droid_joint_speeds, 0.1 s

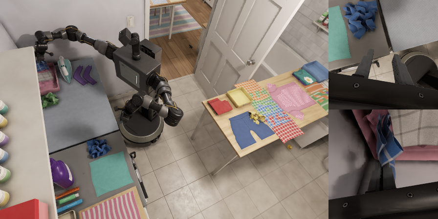R joints 125 77 -122 65 -72 -14 97, 475 -807 989, 28 -42 -86, 44 86 -27, 3. L joints 115 53 -86 134 -73 8 122, 466 219 1072, 36 -35 -87, -80 -59 -9, 38. Torso joints 680. Base. Camera 868 800 2238, -49 -28 -83, -61 78 9

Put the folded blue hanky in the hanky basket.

[-0.08, -0.01, 0.03, 0.16, 0.00, -0.05, 0.18, 0.97, 0.00, 0.00, 0.00, 0.00, 0.00, 0.00, 0.00, 0.66, 0.000, 0.000, 0.000, 0.00]
